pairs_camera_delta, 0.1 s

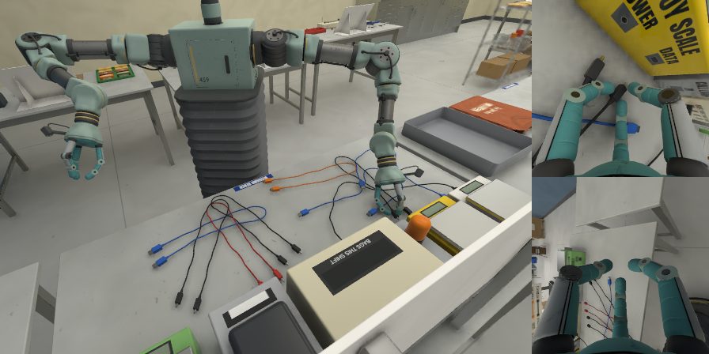R -541 -8 751, -3 99 -15, 8 15 99, 27, tips 0 -21 146, 19 11 147, -18 11 147. L 430 113 863, 11 99 -10, 5 -11 -99, 24, tips 0 21 147, 18 -8 146, -18 -8 146. Base. Camera 670, -4 -77 -63

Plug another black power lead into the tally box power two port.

R: position x=+1 y=+1 z=-1 rotation rx=+0.1 ry=-0.1 rz=+0.0 | L: position x=+0 y=+3 z=+1 rotation rx=+0.2 ry=+0.0 rz=+0.1 grip=+3 thumb thumb_x=+0 thumb_y=+0 thumb_z=-1 index index_x=+1 index_y=-4 index_z=+1 middle middle_x=-1 middle_y=-4 middle_z=+1 | base forward=+0 left=+0 turn_left=+0.0
